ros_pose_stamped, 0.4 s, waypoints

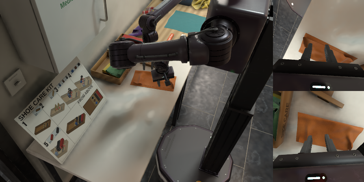R 412 -96 843, 0 3 -100, -87 -50 -2, 36. L 289 -15 839, -2 -27 -96, 84 51 -16, 36. Base. Camera 51 874 1781, 27 -61 -74, -91 -41 0
right_pose: {position: {x: 0.4119, y: -0.0956, z: 0.8432}, orientation: {x: -0.865, y: 0.501, z: 0.007, w: 0.016}}
right_gripper: {position: 0.0359}
left_pose: {position: {x: 0.2886, y: -0.0147, z: 0.8386}, orientation: {x: 0.477, y: 0.868, z: -0.126, w: 0.056}}
left_gripper: {position: 0.0355}
base: {forward: 0.0000, left: 0.0000, turn_left: 0.000}

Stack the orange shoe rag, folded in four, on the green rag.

right_pose: {position: {x: 0.3849, y: -0.1285, z: 0.8270}, orientation: {x: -0.791, y: 0.609, z: 0.047, w: 0.040}}
right_gripper: {position: 0.0329}
left_pose: {position: {x: 0.3285, y: -0.0246, z: 0.8258}, orientation: {x: 0.592, y: 0.802, z: -0.066, w: 0.050}}
left_gripper: {position: 0.0325}
